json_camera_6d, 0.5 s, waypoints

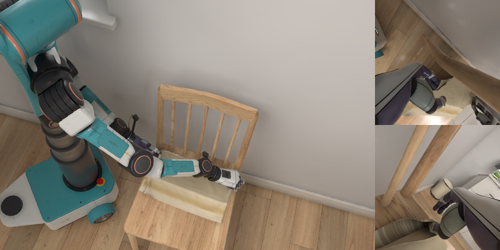R 196 254 1748, 21 56 80, 98 -10 -19, 26, tips 15 27 122, 23 68 123, 7 68 123, -9 32 79, -18 32 70. L -128 126 1789, 89 43 -13, 5 -38 -92, 26, tips 15 -27 122, 24 -68 123, 6 -68 123, -9 -31 78, -18 -32 70. Camera 2142, 3 -48 -88
{"right": {"position": [0.196, 0.254, 1.748], "rotation": [0.024, -0.824, 0.567, 0.977, -0.100, -0.187], "gripper": 0.026, "thumb": [0.015, 0.027, 0.122], "index": [0.023, 0.068, 0.123], "middle": [0.007, 0.068, 0.123], "ring": [-0.009, 0.032, 0.079], "little": [-0.018, 0.032, 0.070]}, "left": {"position": [-0.128, 0.126, 1.789], "rotation": [0.448, -0.818, 0.362, 0.049, -0.382, -0.923], "gripper": 0.026, "thumb": [0.015, -0.027, 0.122], "index": [0.024, -0.068, 0.123], "middle": [0.006, -0.068, 0.123], "ring": [-0.009, -0.031, 0.078], "little": [-0.018, -0.032, 0.070]}}

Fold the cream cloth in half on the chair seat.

{"right": {"position": [0.190, 0.242, 1.722], "rotation": [0.014, -0.821, 0.571, 0.979, -0.105, -0.176], "gripper": 0.027, "thumb": [0.015, 0.027, 0.122], "index": [0.024, 0.069, 0.124], "middle": [0.006, 0.069, 0.123], "ring": [-0.009, 0.032, 0.078], "little": [-0.018, 0.033, 0.071]}, "left": {"position": [-0.159, 0.115, 1.786], "rotation": [0.456, -0.801, 0.388, 0.038, -0.419, -0.907], "gripper": 0.026, "thumb": [0.015, -0.027, 0.122], "index": [0.023, -0.069, 0.123], "middle": [0.006, -0.069, 0.122], "ring": [-0.009, -0.031, 0.077], "little": [-0.018, -0.033, 0.070]}}
